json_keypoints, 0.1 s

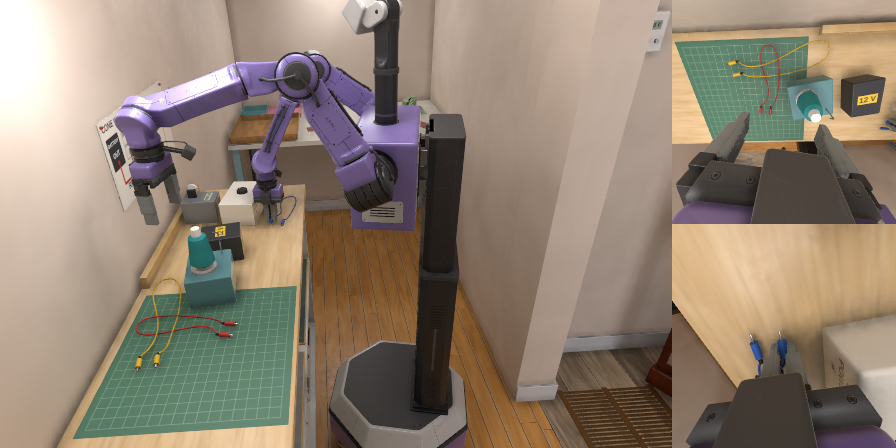R 455 -113 20, 0 0 -100, 100 8 0, 11. L 529 363 308, 0 0 -100, 0 -100 0, 94. Base. Camera -46 1185 770, 18 -85 -50, -98 -18 -5
{"right": {"points": [455.0, -113.1, 139.8, 439.8, -114.3, 19.8, 470.2, -111.9, 19.8]}, "left": {"points": [528.9, 363.3, 428.2, 528.8, 306.2, 308.2, 528.8, 420.2, 308.2]}, "base": [0.0, 0.0, 0.000]}

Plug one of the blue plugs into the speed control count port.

{"right": {"points": [452.8, -124.2, 158.7, 442.9, -123.3, 38.7, 462.8, -125.0, 38.7]}, "left": {"points": [528.3, 363.1, 428.5, 528.2, 306.1, 308.5, 528.3, 420.1, 308.5]}}
